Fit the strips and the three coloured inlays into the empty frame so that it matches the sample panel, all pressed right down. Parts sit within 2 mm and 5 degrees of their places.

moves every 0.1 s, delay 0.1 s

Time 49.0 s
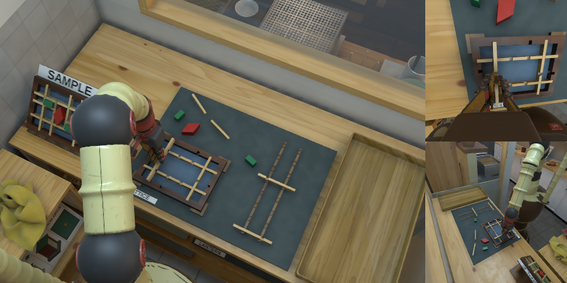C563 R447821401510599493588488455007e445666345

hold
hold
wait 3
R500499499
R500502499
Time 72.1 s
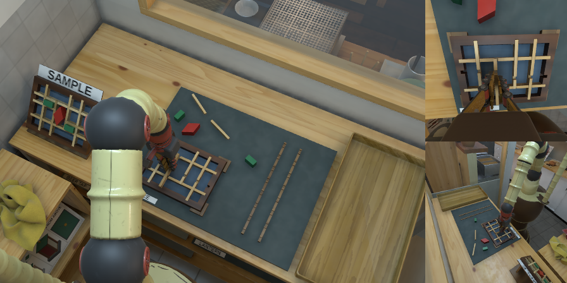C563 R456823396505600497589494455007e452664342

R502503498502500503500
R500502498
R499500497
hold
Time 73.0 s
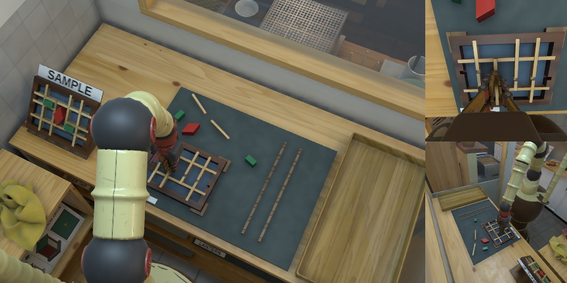C563 R457825395499600500589500455007e454665342

R500505499
hold
R500500499
R500498498
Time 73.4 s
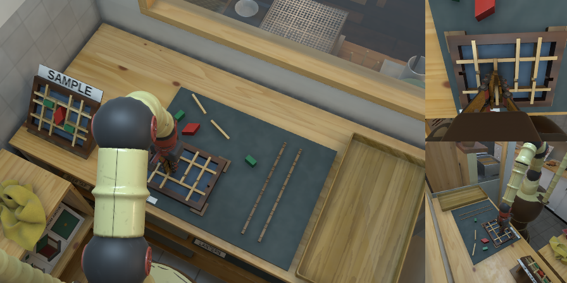C563 R457827395499600499589500454007e454666343

hold
hold
hold
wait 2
R500498499500500500514
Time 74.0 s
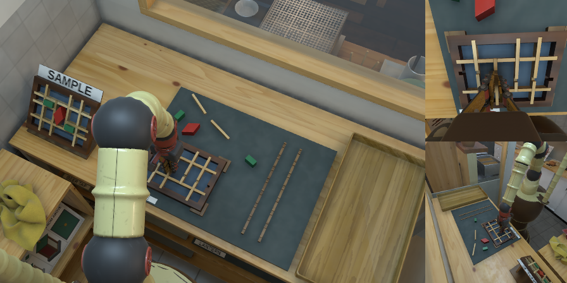C563 R457827395499600500589500454007e454666343

R500498499500500500510
hold
hold
hold
hold
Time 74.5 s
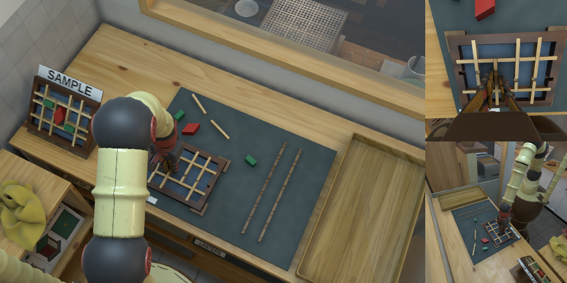C563 R457827395499600499589500454017e454666343

hold
hold
R500491499
R501483499500500500505
R503474504501497500500
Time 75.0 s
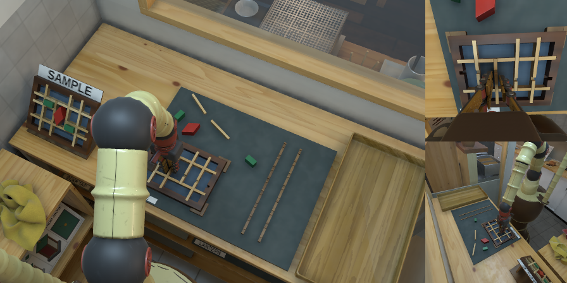C563 R457825396499600500589500454017e454665343

R507470510500493500500
R515472528500487500500
R522480543500482500504
R527489553500477500497
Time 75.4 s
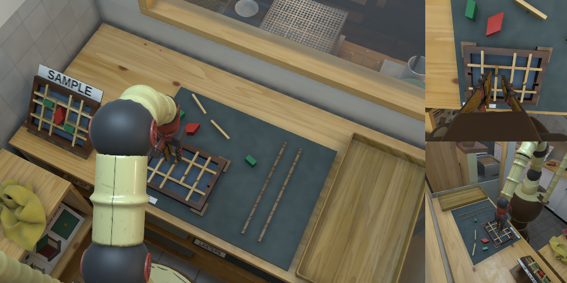C563 R461814404499600500594501467022e455660339

R528494555500475500500
R528496555501473500500
R528497553501472499500
R528498553501473499500
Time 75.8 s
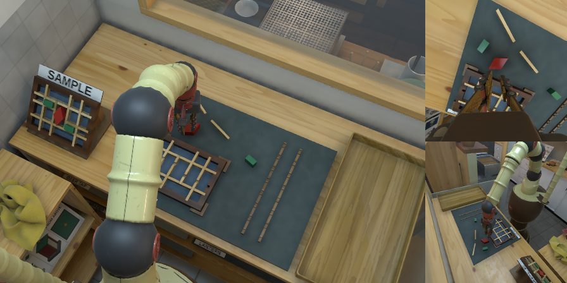C563 R472812428499600499600501504019e461669350

R527500552501475500500
R524503548502478500500
R521506542502482500500
R516509531502487499500
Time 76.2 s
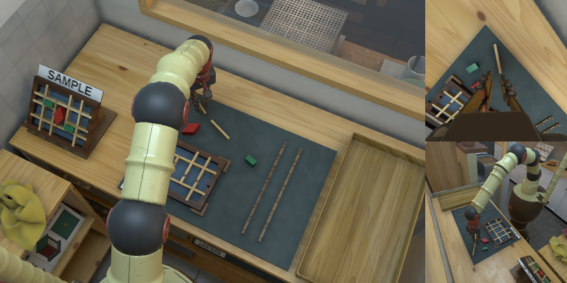C563 R482813450499600499592502538019e466683363

R512511522502491499500
R506511511501494499500
R503509504501497500500
R501505500
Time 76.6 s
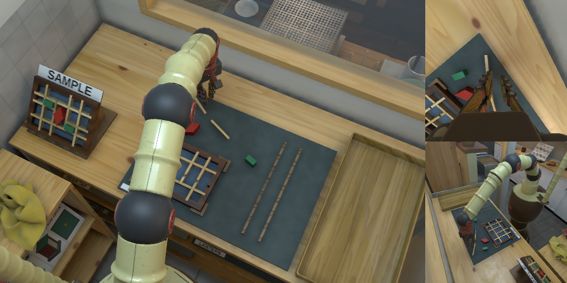C563 R486818459499600499587501549019e469694369

R500501499
hold
hold
R500499498
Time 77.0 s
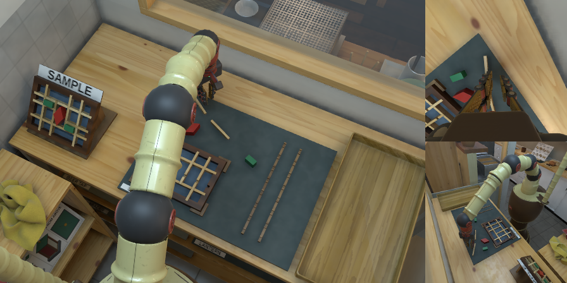C563 R486820459499600500587501550019e469696370

hold
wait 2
R500497498
hold
hold
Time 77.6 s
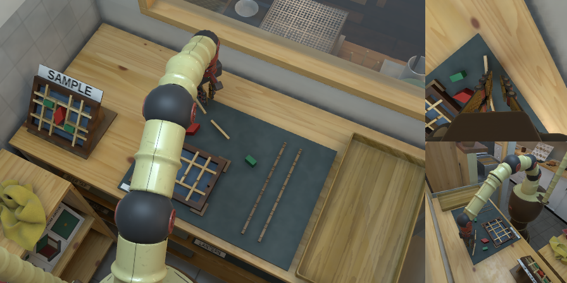C563 R486820459499600500587501550019e469696370

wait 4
R494497497
R488498496
R483503496
R482508496499500499500
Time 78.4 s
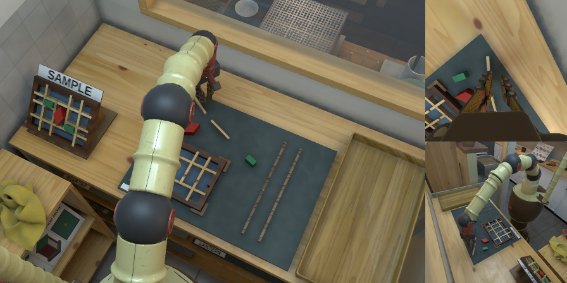C563 R485820459499600500587501550019e468695369

R488511497
R495511498500500500500
R500509498
R501505498
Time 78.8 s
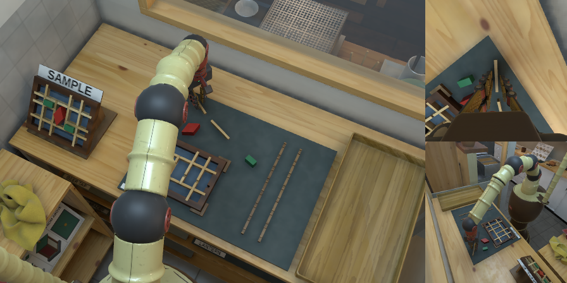C563 R479825458500600499587501550019e465697371

R500501499
hold
R500498499
R501498498500500500481
